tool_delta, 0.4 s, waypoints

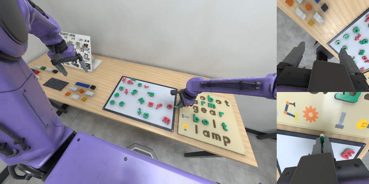R 279 548 289, 0 100 1, 5 1 -100, 9. L -337 335 382, 0 100 0, 96 0 28, 94. Base. Camera 603, 0 81 59, 100 0 0

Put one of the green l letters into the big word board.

R538568499499500431492 L500500500 B500500500
